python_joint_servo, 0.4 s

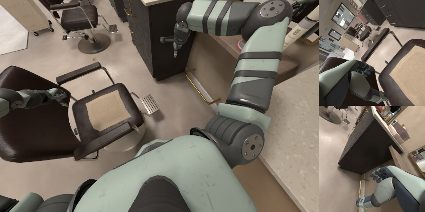R joints 128 42 45 89 64 9 -14, 586 -362 358, 0 0 -100, 83 -56 0, 64, tips 13 2 104, 18 78 106, 3 78 105, -10 79 102. L joints 126 41 26 94 26 7 -35, 594 325 274, 2 -1 -100, -100 -9 -2, 64, tips 13 -1 105, 18 -78 105, 4 -77 105, -10 -78 102. Torso joints 541. Camera 110 -27 794, 39 -19 -90, -43 -90 0
right.servo_j([2.236, 0.729, 0.784, 1.554, 1.109, 0.149, -0.241])
right.gripper.move(0.064)
right.move_thumb(0.013, 0.002, 0.104)
right.move_index(0.018, 0.078, 0.106)
right.move_middle(0.003, 0.078, 0.105)
right.move_ring(-0.010, 0.079, 0.102)
left.servo_j([2.200, 0.712, 0.446, 1.636, 0.461, 0.115, -0.610])
left.gripper.move(0.064)
left.move_thumb(0.013, -0.001, 0.105)
left.move_index(0.018, -0.078, 0.105)
left.move_middle(0.004, -0.077, 0.105)
left.move_ring(-0.010, -0.078, 0.102)
torso.move(0.541)

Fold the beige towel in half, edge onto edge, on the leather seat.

right.servo_j([2.121, 0.561, 0.857, 1.547, 1.030, 0.171, -0.216])
right.gripper.move(0.063)
right.move_index(0.018, 0.077, 0.105)
right.move_middle(0.004, 0.078, 0.105)
right.move_ring(-0.010, 0.078, 0.102)
left.servo_j([2.204, 0.712, 0.446, 1.637, 0.463, 0.112, -0.610])
left.gripper.move(0.063)
left.move_index(0.018, -0.077, 0.106)
left.move_ring(-0.010, -0.079, 0.102)
torso.move(0.539)
